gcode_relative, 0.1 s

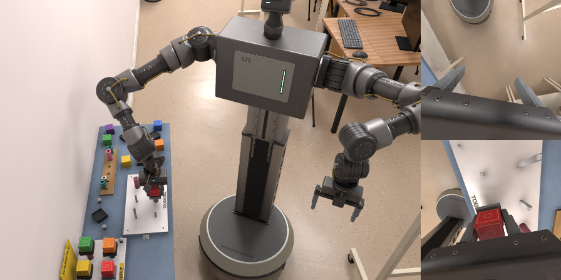R 415 -322 70, 0 0 -100, 47 -88 0, 47. L 465 351 371, 0 0 -100, 0 100 0, 110. Base. Camera 1271 253 1359, -67 -26 -70, -38 93 2

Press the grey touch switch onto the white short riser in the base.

T1 G91 G1 X0.3 Y0.1 Z-0.2 A0.0 B0.0 C0.0 S37.0
